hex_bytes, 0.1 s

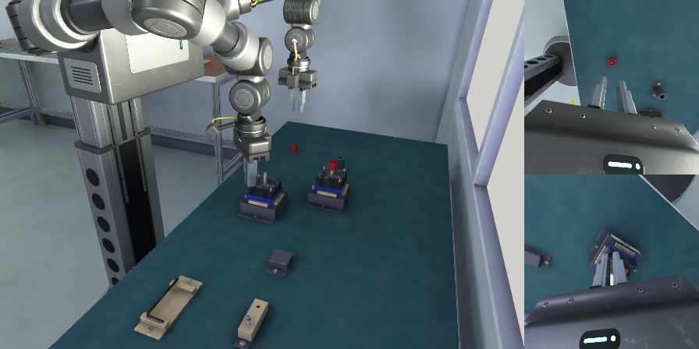R -24 429 780, -1 100 1, -37 -1 93, 7. L 111 368 1142, 0 100 0, 85 0 -53, 20. Base. Camera 515, 0 47 88, 100 -1 0

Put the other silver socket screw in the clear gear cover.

8008068058047F4AB0FFF800800800800800800D22800800800
